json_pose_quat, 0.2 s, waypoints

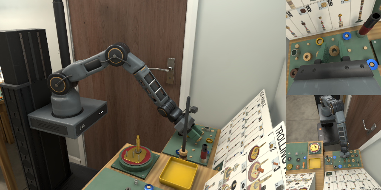R 713 96 55, 82 -10 -56, -12 -99 0, 30. Base. Camera 761 -742 567, -33 87 -37, 93 36 1
{"arm": {"position": [0.713, 0.096, 0.055], "rotation": [0.028, 0.881, -0.055, 0.470], "gripper": 0.030}, "base": [0.000, 0.000, 0.000]}

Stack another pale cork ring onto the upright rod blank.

{"arm": {"position": [0.696, 0.045, 0.179], "rotation": [0.072, 0.872, -0.137, 0.464], "gripper": 0.001}, "base": [0.000, 0.000, 0.001]}
